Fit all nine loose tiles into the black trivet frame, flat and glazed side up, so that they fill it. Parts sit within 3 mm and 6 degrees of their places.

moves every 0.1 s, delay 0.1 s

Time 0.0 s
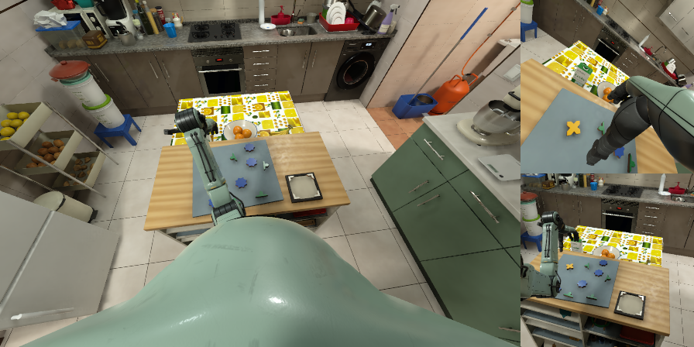C557 R439649392503600501499499600115t519487648i527625649m505626650r484626645e470643300

hold
Rm500498500
Ri497500500m500477498r500488501
Ri495500500m501448482r500451492
Ri493500499m502435455r502430465
Rm502452449r503439438
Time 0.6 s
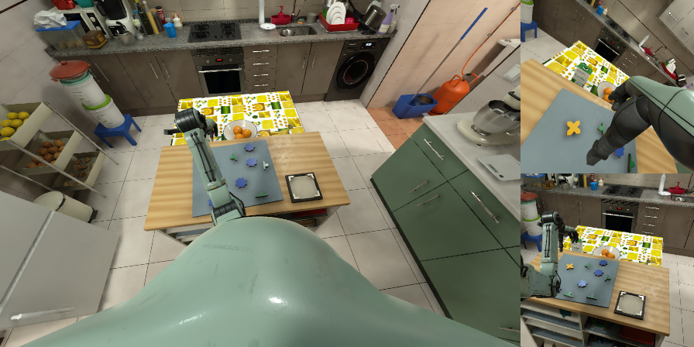C557 R439649392503600501499499600099t519487648i524624649m506586640r483593643e470643300

Rm502479463r504471444
Rm501495485
Rm501498492
Ri500501500m500500495
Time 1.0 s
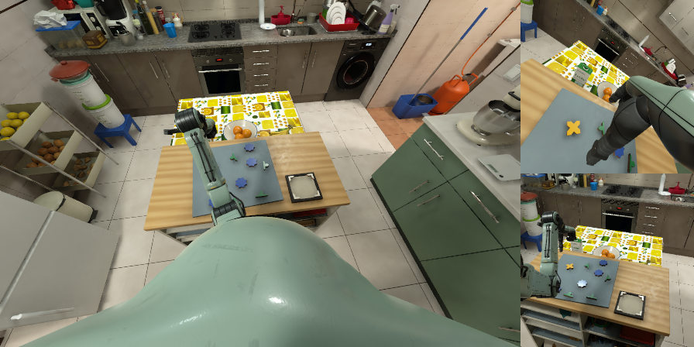C557 R439649392503600501499499600080t520487647i520621650m508553595r487548581e470643300

R502505502500499500500t500503501i500497500m500500496r500500499
R506512505500497500500t500507501i500494500
R511522510500494500500t500510501i500491500
R514531514500491500500t500511500i500490500
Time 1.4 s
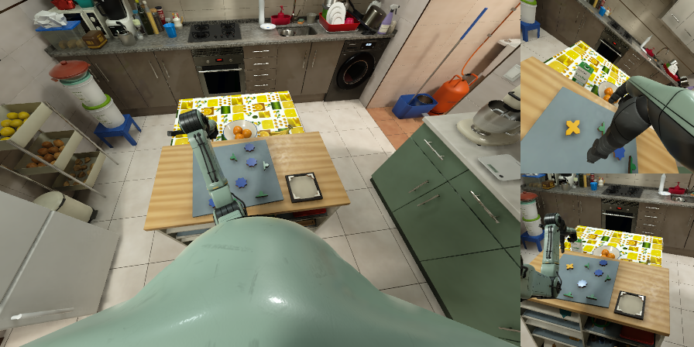C557 R441653394503600501495499600073t520492649i520616650m508552590r487548580e472644300

R516538515501490501500t500510500i500490500
R518541517501489501500t500511500i500489500
R519543518501488500500t500511500i500489500
R520542519502488500500t500511500i500489500
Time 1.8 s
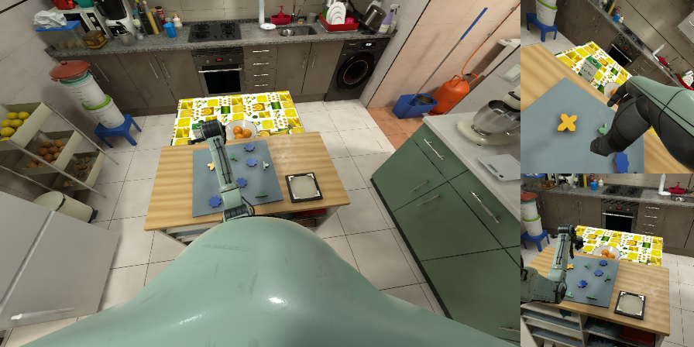C557 R448670402503600501479499598053t520505649i520602650m508552590r487548580e479647298

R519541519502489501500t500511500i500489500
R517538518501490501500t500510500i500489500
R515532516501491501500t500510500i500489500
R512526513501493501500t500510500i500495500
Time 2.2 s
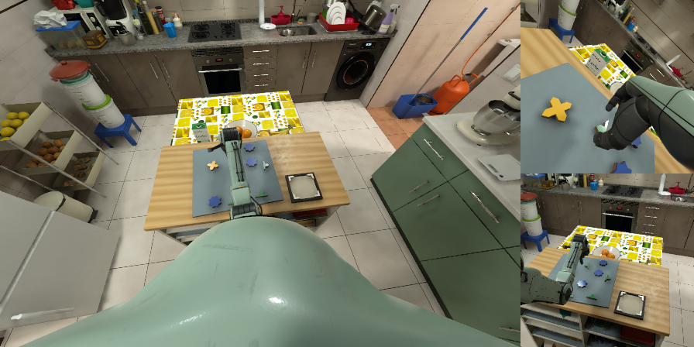C557 R455688410502600502462499593033t520518649i520589650m508552590r487548580e485646300

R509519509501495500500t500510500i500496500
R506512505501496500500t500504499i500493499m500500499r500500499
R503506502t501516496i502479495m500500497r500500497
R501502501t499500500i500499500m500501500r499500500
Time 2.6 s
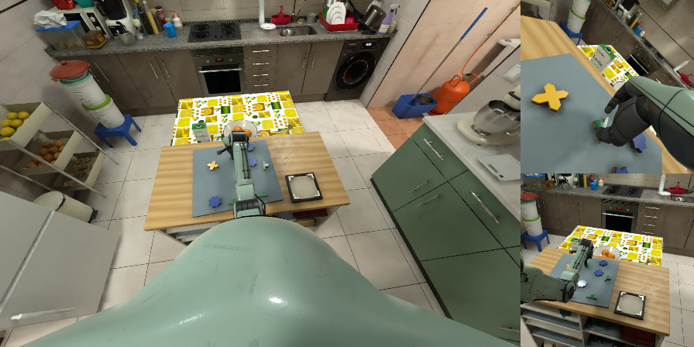C557 R459695414501600503455498589019t520528648i520581650m508552589r487548579e487645303

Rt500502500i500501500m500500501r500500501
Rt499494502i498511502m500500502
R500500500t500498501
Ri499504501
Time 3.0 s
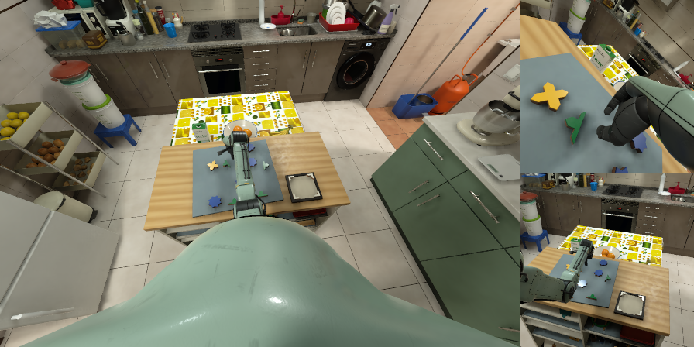C557 R459696414501600503456498590016t519531648i520580649m508552590r487548580e488645303

hold
R498500495500499500500
R494500489500497500500
R489500481500495500500
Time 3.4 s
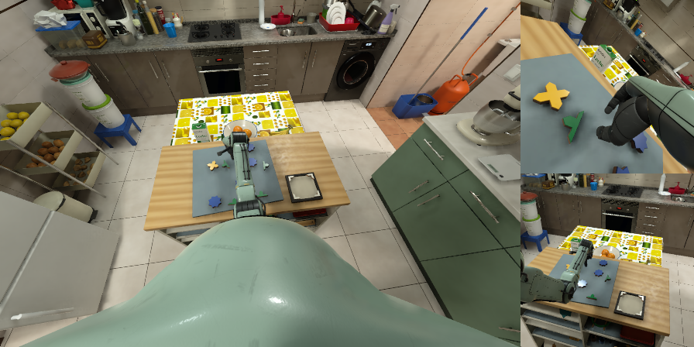C557 R458696413501600503454498589019t519530649i520583650m508552590r487548580e487645302

R484499475500494500500
R483499474500493500500
R485499477500494500500
R489500483500495500500
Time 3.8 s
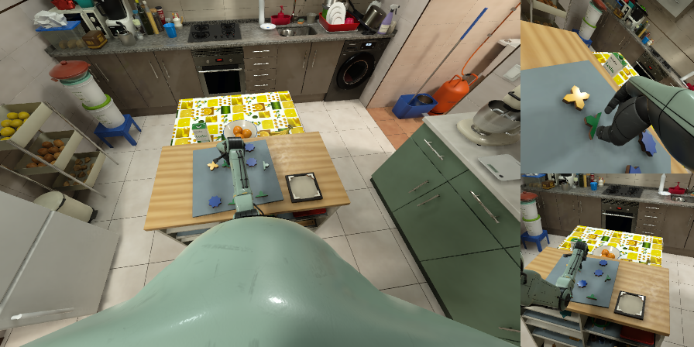C557 R452695403501600504446497584019t519530649i520583650m508552590r487548580e487650295

R493501489
R497501494499499501500
R499501498
hold
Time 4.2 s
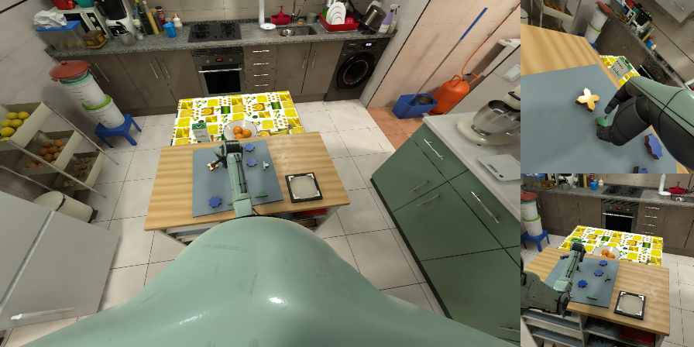C557 R449695399500600504443497582019t519530649i520583650m508552590r487548580e486652291

hold
hold
R499504501500499500500
R498508501
R499509501
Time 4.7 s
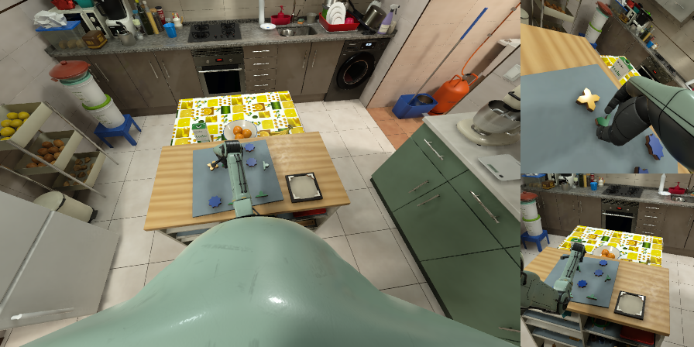C557 R449696399500600504443497582019t519530649i520583650m508552590r487548580e486652292

R500508501
R501506500
R500504499
R500502500
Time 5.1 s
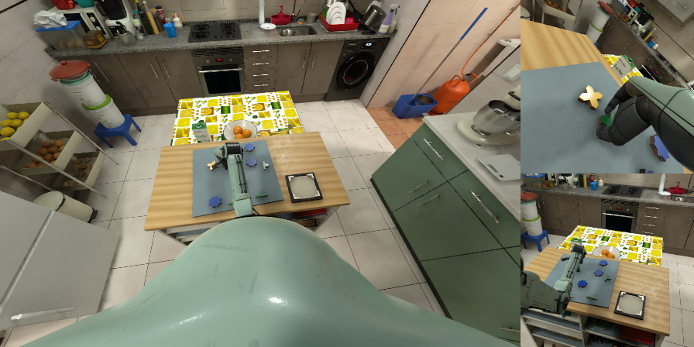C557 R449700399500600504442497582019t519530649i520583650m508552590r487548580e486652291

hold
hold
hold
R501501500t500505500i500496500
R501502500t500508500i501492500
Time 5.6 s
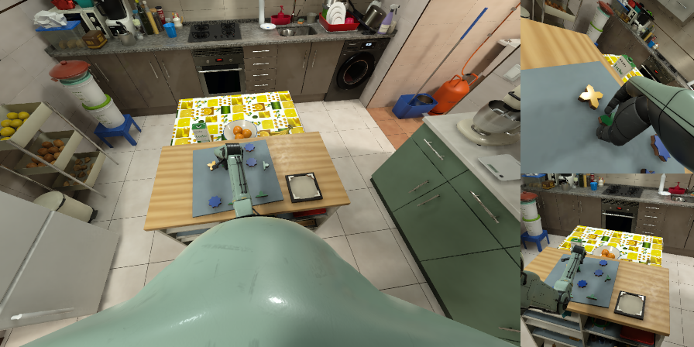C557 R449700399500600504443497582019t519530649i520583650m508552590r487548580e486652291

Rt500511500i501490500
Ri501494500
Rt501504499i501495499m500500499r500500499
Rt501508497i501491497m500500496r500500497
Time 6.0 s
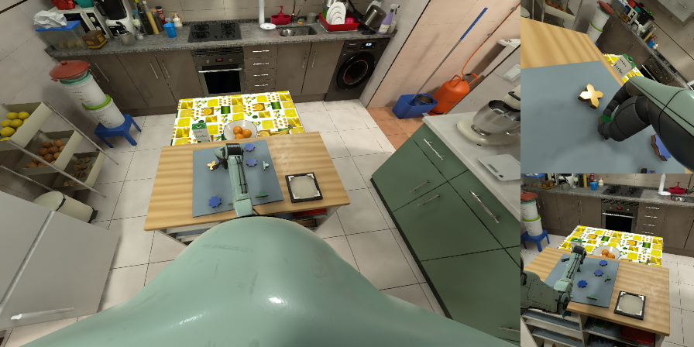C557 R449701399500600504443497582006t519539649i521575651m508552590r487548580e486652291

Rt501512496i502487496r500500496
Rm500500496
R500498500m500500496r500500497
R501494500m500500496r500500497
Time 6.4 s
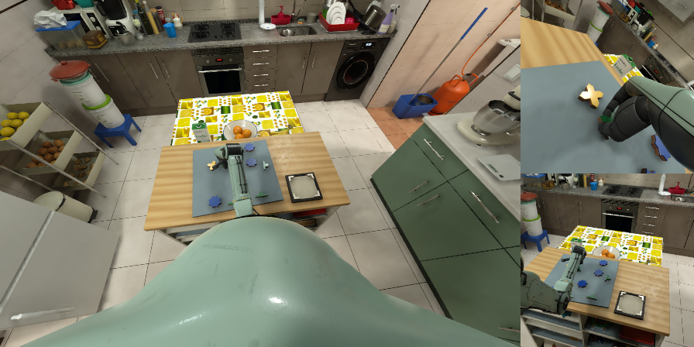C557 R449701399500600504443497582004t519539648i521573650m508553586r487548576e486652291

R503486500m500500496r500500497
R508479499500501500500m500500496r500500497
R521477495500503500500m500500496r500501497
R536479491500504500500
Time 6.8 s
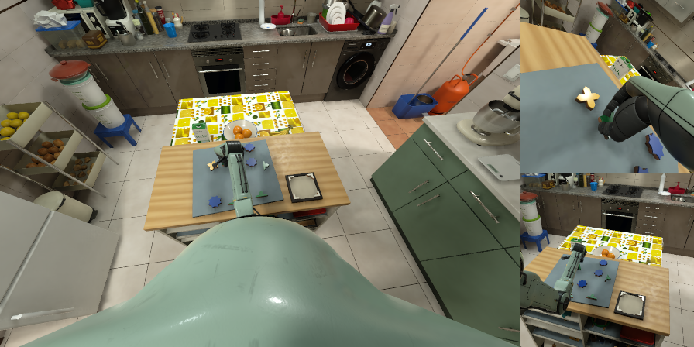C557 R451695399500600504443497582004t519539648i521573650m508553581r487548572e487652291

R546485487499504500500t502512497m500501497r500501497
R552492485499505499500
R553499486499506499500
R552502487499506500500m500500499r499502499
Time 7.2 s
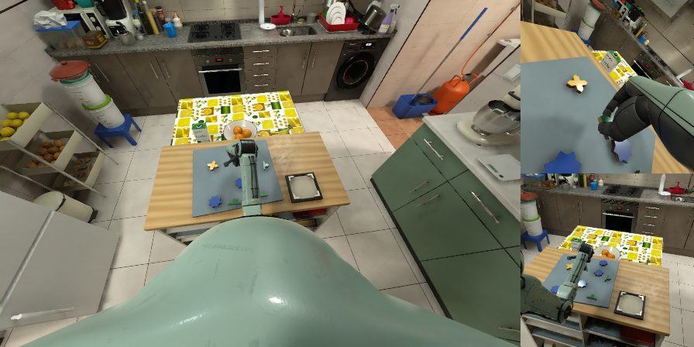C557 R470688393501600504449497586004t519540648i521573650m508554577r487550569e493655285

R553502487500506500500
R554501486500506499500
R553500486499506499500
R553499487499506499500
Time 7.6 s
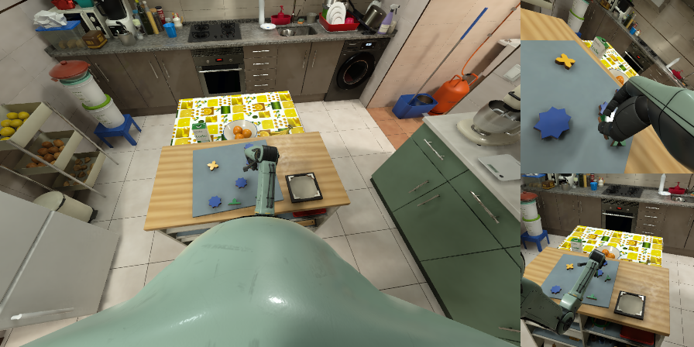C557 R493689387501600505457496590004t520540648i521573650m508554576r486552568e500658277

R553499486499506499500
R553500486499506500500
R553500487500506500500
R552501488500506499500
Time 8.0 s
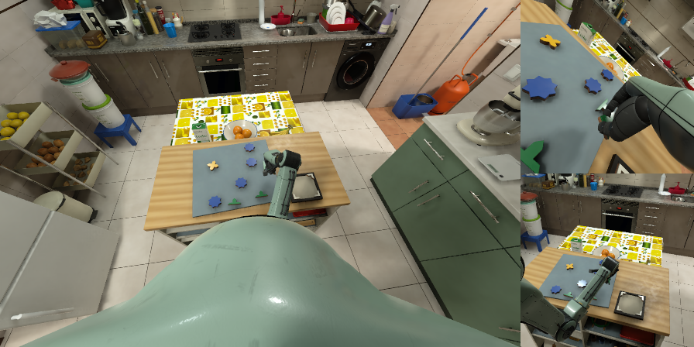C557 R517688380501600504466497594004t520540648i521573650m508554576r486552568e505659274

R553501487499506499500
R553500487499506499500
R553500487500506499500
R553501486500506499500
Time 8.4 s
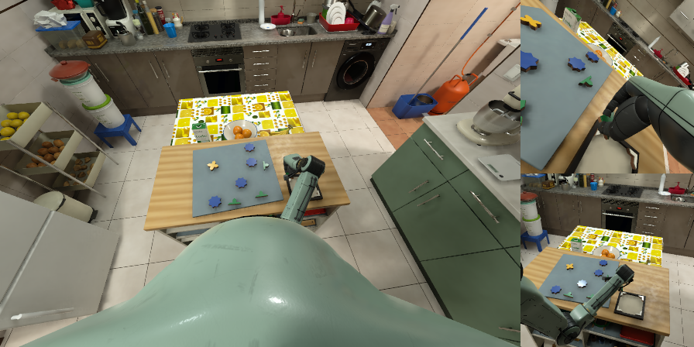C557 R541689374501600504475497597004t520540648i521573650m508554576r486552568e511658272

R551504486499506499500
R548506488499505499500
R540510491500504499500
R529513494500504500500
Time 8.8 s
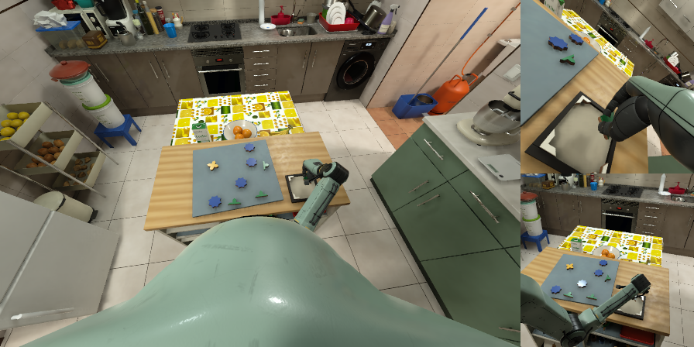C557 R563690367502600503483497599004t520540648i521573650m508554576r486552568e519657273

R517512496
R507509498500501499500
R502505500
hold
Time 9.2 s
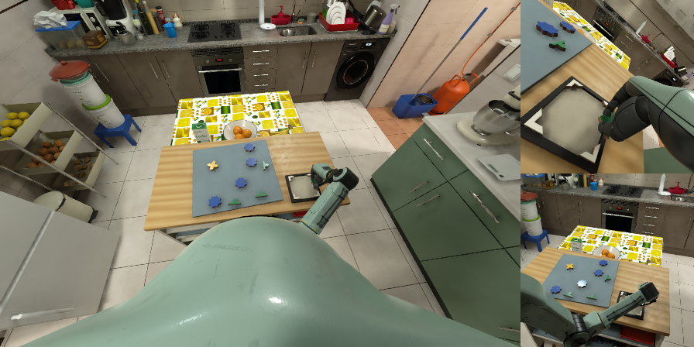C557 R572695365502600503487497599004t520540648i521573650m508554576r486552568e522656273

R499500500
hold
hold
R499501499500502500500
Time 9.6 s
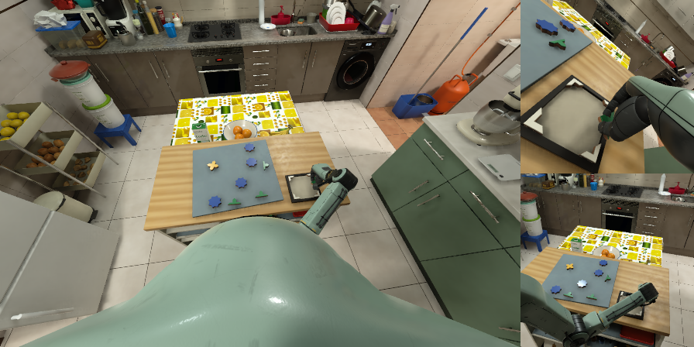C557 R572696365502600503487497599004t520540648i521573650m508554576r486552568e521656272

R497502497500504500500
R498503498
R500504499500501500500
R500505500
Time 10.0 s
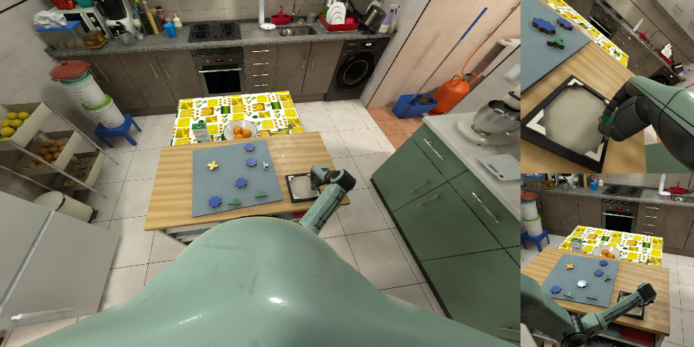C557 R572697364502600503490497599004t520540648i521573650m508554576r486552568e520657271

R499505500
R499504500
R500504499
R501504499
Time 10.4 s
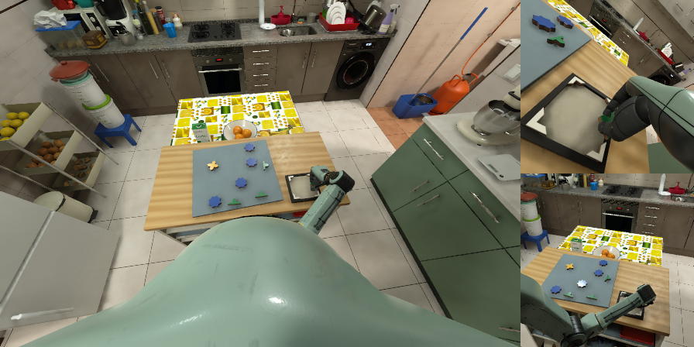C557 R571699364502600503491497600004t520540648i521573650m508554576r486552568e520657271

R501504500
R501504501
R501504500
hold
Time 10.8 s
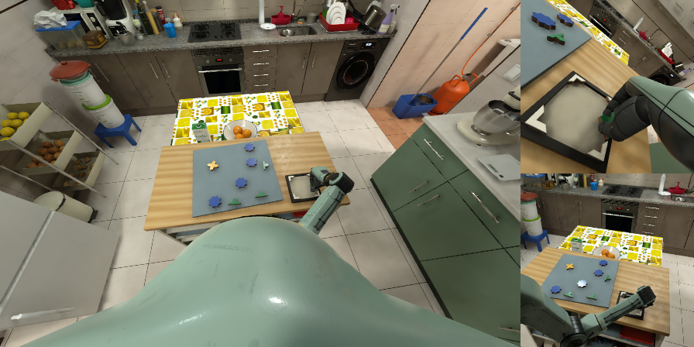C557 R572701364502600503491497600004t520540648i521573650m508554576r486552568e520657271

R500501500
hold
R500500500
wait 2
Rt501506498i501494498
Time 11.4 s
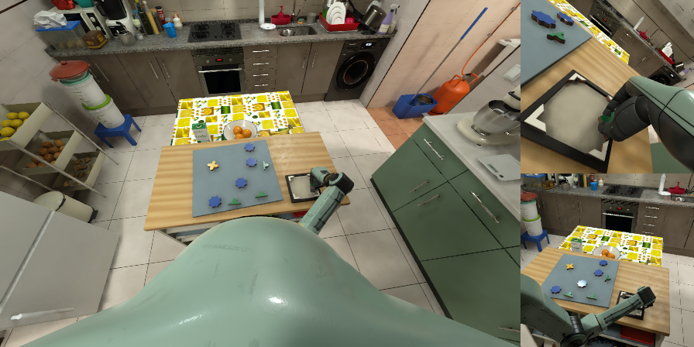C557 R572702364502600503491497600004t520540648i521573650m508554576r486552568e520657271

Rt500501500i500499500
Rt500499500i500501500
hold
Rt500499500i500501500
Rt500499500i500501500
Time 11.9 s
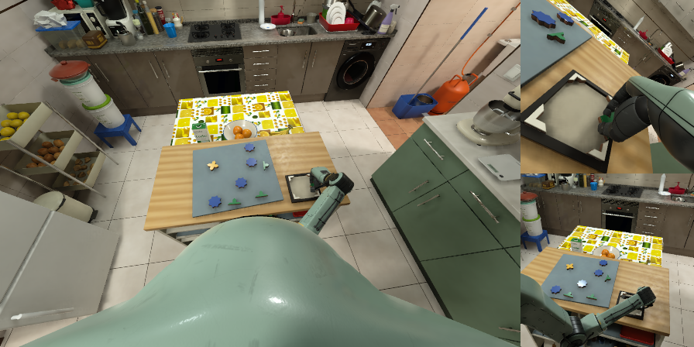C557 R572702364502600503491497600007t519538649i521575650m508554576r486552568e520657271

Rt500495500i499505500m500500501r500500501
Rt500494500i499505500m500500502r500498505
Rt500496500m500499508r500499506
Rm500499506r500499506
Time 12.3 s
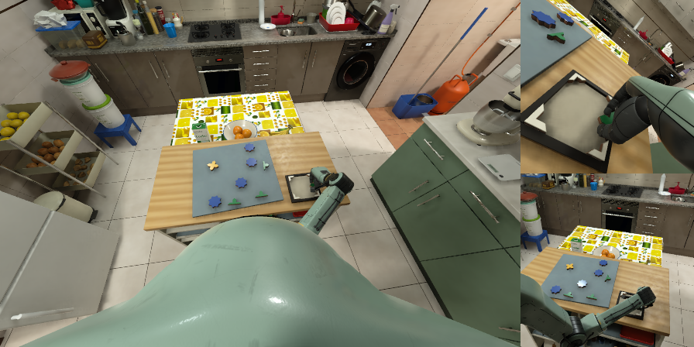C557 R572702364502600503491497600014t519533649i520579650m508553577r486550571e520657271

Rm500497506r501499506
Rm500498505r501498505
Rr500499504
hold
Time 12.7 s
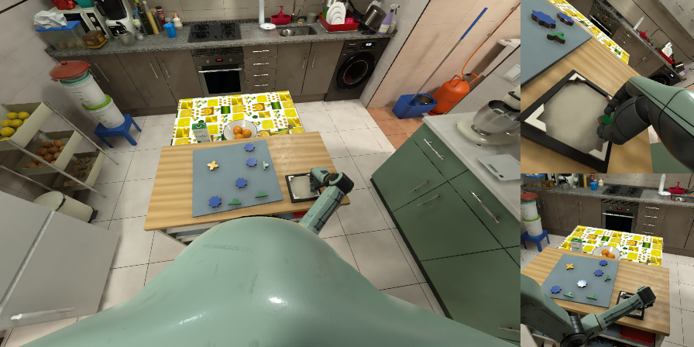C557 R572702364502600503491497600014t519532649i520580650m508550586r487549578e520657271

Rm500501502r500500501
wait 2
R500490500m499501502
R497480500
R487474497500495499500
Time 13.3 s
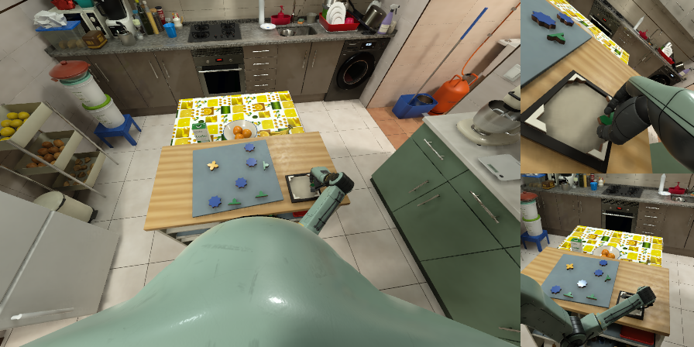C557 R572700364502600503491497600014t519532649i520580650m508551588r487549580e520657271

R475473494500489498500t501499500i500501500
R466481492500485498500t500497500i499502500m500501500
R460490491500483498500
R459496490500482498500t500498500
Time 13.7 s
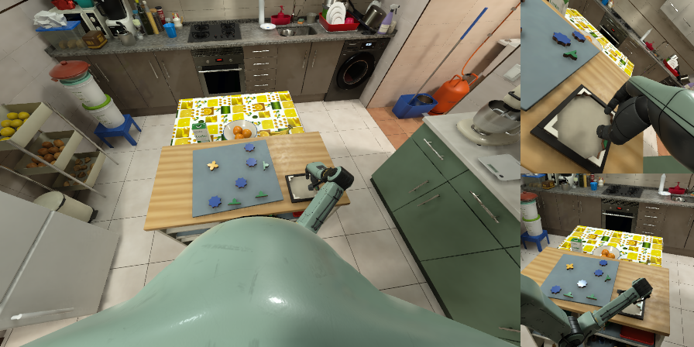C557 R562689363505600504477497597016t519531649i520581650m508552590r487549580e517658270

R459499491501481498500
R460501491501481498500
R461501490501482498500
R459501489501482498500
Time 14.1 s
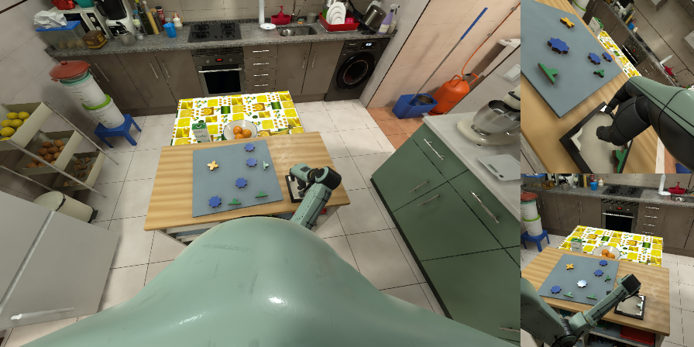C557 R545688360508599508451497587019t519530649i520582650m508553589r487549580e511660265

R458501490501482499500
R459501490502482499500
R459501490502482499500
R459501490502482499500
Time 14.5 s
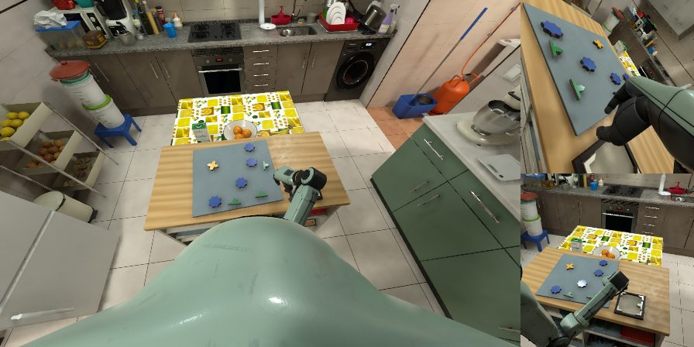C557 R526688356509599512429498570019t519530649i520582650m508553589r487549580e505662260

R459501491502482499500
R459501490502482499500
R459501490502482499500
R459501490502482500500
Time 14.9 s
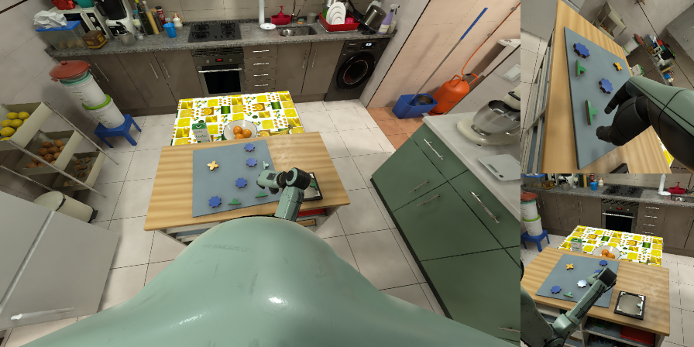C557 R507688353508598518412498548019t519530649i520582650m508553589r487549580e501662256

R459501490502481500500
R460501490503482500500
R461502491503482501500
R462504491502483501500
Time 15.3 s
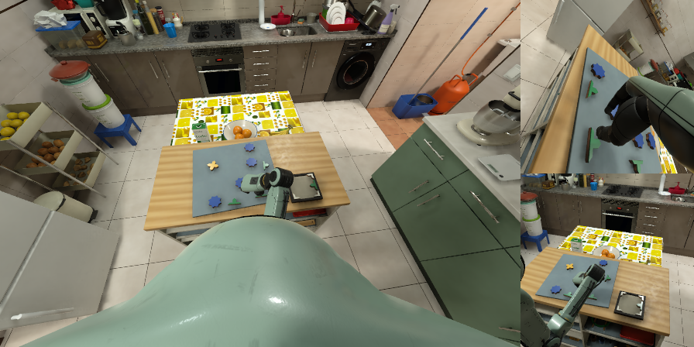C557 R488688349504597524402499521019t519530649i520582650m508553589r487549580e498663254

R464506492502484501500
R469509493502486501500
R475511494502489501500
R485512496501493501500
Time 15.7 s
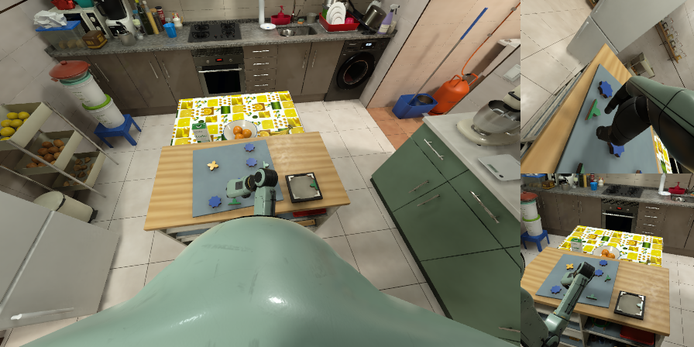C557 R471691346498596527400499497019t519530649i520582650m508553589r487549580e497663253

R493510498501497501500
R498505499500499501500
R500501500
hold
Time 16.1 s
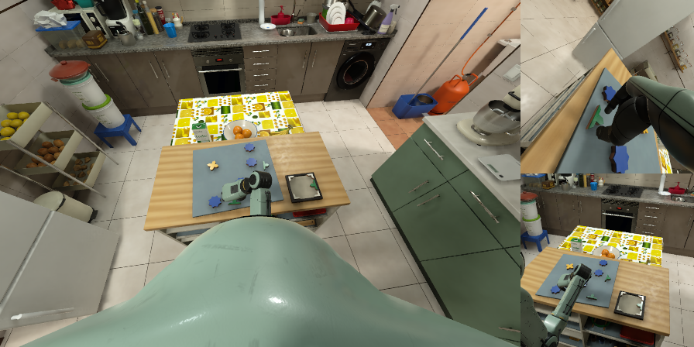C557 R466695345495596528401498490019t519530649i520582650m508553589r487549580e497663252

hold
R499505501
R497509502
R498510501
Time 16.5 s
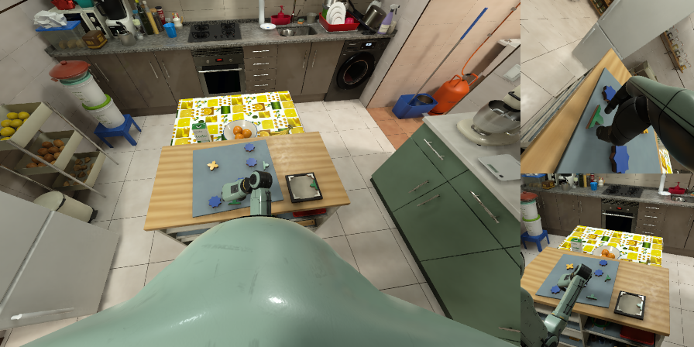C557 R466696345495596528401498490019t519530649i520582650m508553589r487549580e497663252

R500508500
R500506499
R500504499
hold
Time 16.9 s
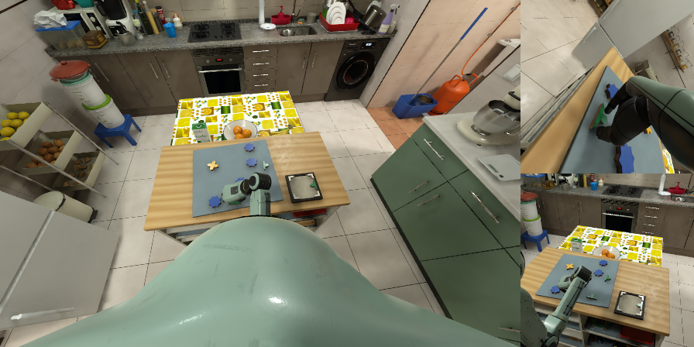C557 R466699345495596528401498490019t519530649i520582650m508553589r487549580e497663251

hold
hold
R500501501t500504500i501495500
R499501502t500508500i501491500
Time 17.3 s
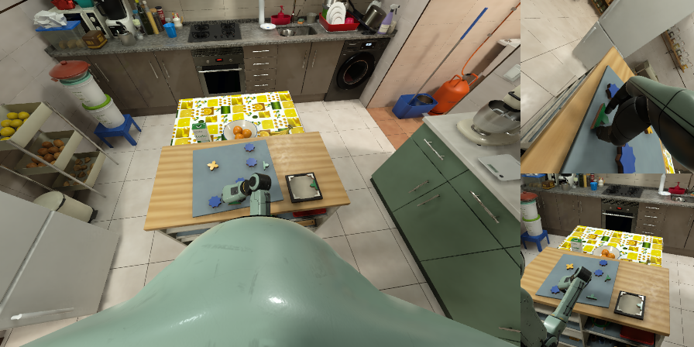C557 R466700345495596528401498490019t519530649i520582650m508553589r487549580e497663251

Rt500510500i501489500
Rt500511500i501493500
Rt500504500i501494500
Rt500502499i501495498
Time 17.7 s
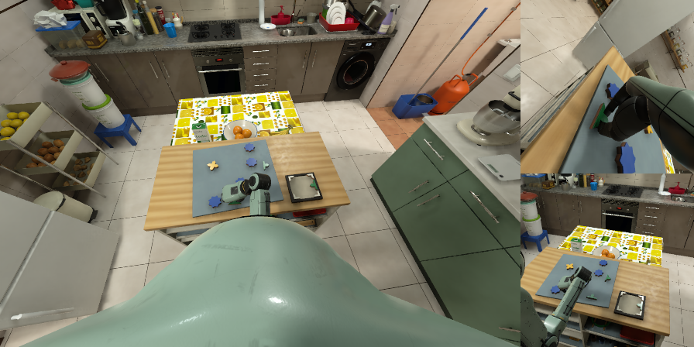C557 R465700346495596528401498490005t519539649i521574651m508553589r487549580e497663252

Rt501505497i501489496m500500497r500500497
R500500500t502512496i502486495m500500496r500500496
R500497500i502488496
R500494500t502514497m500500496r500500497
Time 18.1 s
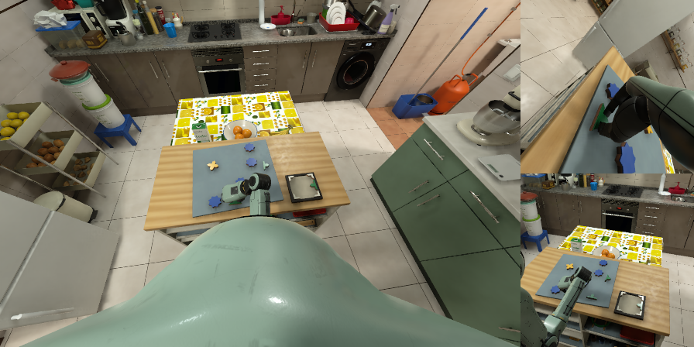C557 R466700346495596528401498490005t519537648i521571650m508553586r487549576e497663252

R502487500500502500500m500500496r500500497
R506481501500504500500t502513496r500500497
R515479504500508500500m500500496r500500497
R525481506500514500500r500501497
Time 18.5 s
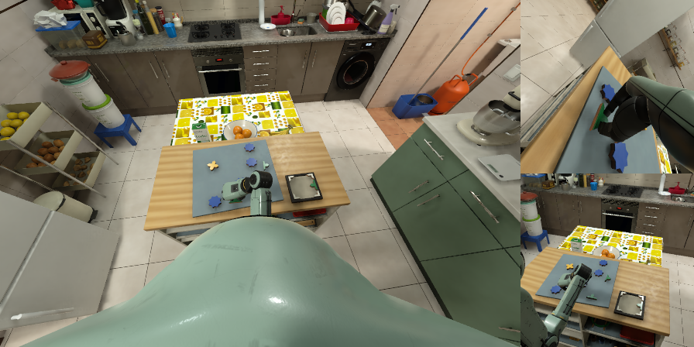C557 R468693346496596528400498495005t519538649i522571650m508553582r487549573e497663252

R530486508500517500500m500500496r500501497
R531491508500518500500
R532496508500518499500m500500497r500501497
R532498509500519499500
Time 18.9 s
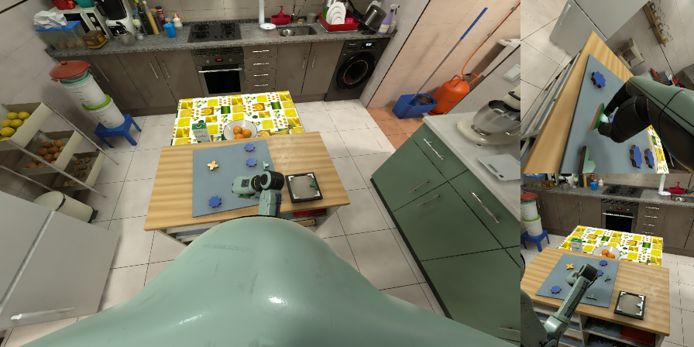C557 R482688349503596528402497521005t519538648i522571650m508553578r487550570e497663251

R532500509500519499500m500501498r500501498
R533501509500518499500
R533501509500518499500
R531500509501519499500
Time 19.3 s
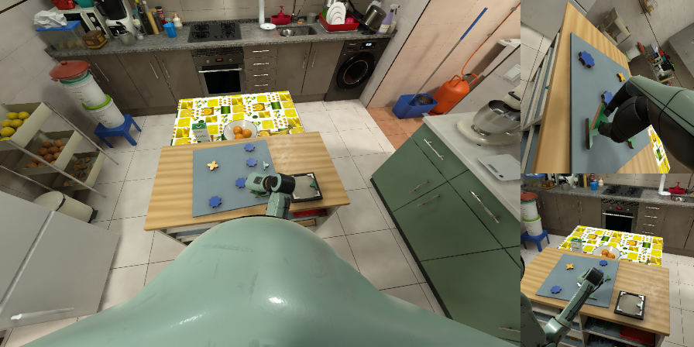C557 R498688352511596526412497547005t519538648i522571650m508554576r487551567e498663249

R531500509501519499500
R531499508500518499500
R531499509500518499500
R532500509501518499500
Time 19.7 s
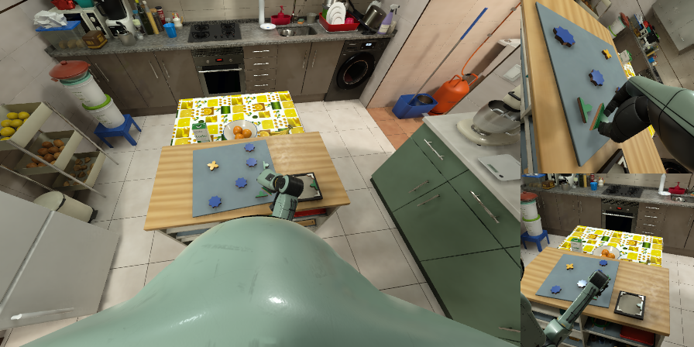C557 R513688355518596522429498570005t519538648i522571650m508554576r487551567e498663249

R533500509501519499500
R533500509500519500500
R533500509500518499500
R532502510500518499500
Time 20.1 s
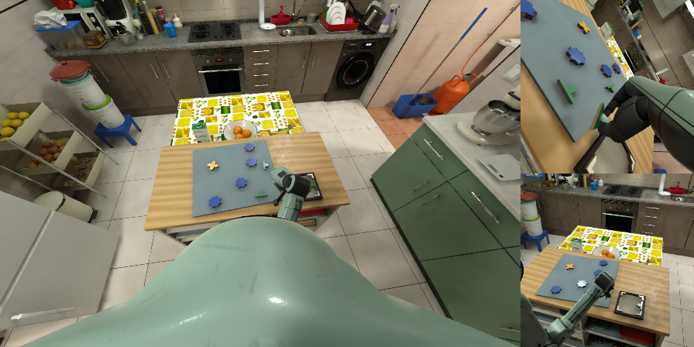C557 R528688358523596516452497588005t519538648i522571650m508554576r487551567e499663251

R532505509500518499500
R531508508500517499500
R526509507501514499500
R520510506501511499500
